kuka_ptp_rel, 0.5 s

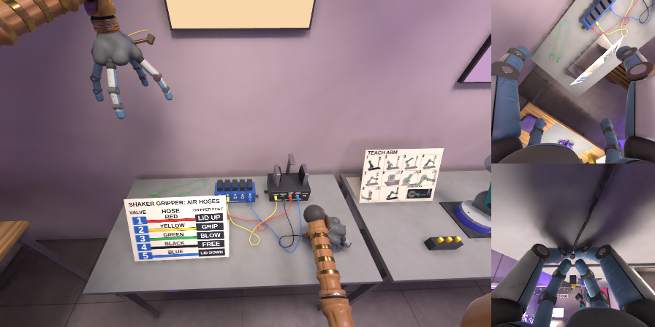R joints 63 4 -61 94 -34 -95 42, 545 -462 25, -3 -61 -79, 67 -60 43, 17, tips 0 -18 179, 18 1 179, 0 18 178, -18 0 179. L joints 46 106 -78 76 -77 105 -56, 764 336 657, 0 0 -100, 0 -100 0, 195, tips 0 110 179, 110 0 179, 0 -110 179, -110 0 179. Torso joints 515. Base. Camera 119 -1 964, 72 -3 -70, -4 -100 0

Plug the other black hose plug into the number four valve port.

R: PTP_REL {A1 0.32, A2 -3.43, A3 2.35, A4 2.62, A5 -1.84, A6 -5.23, A7 5.47}
R: GRIP(21.9)
R: SET_thumb({thumb_x 0.0, thumb_y -1.0, thumb_z 0.7})
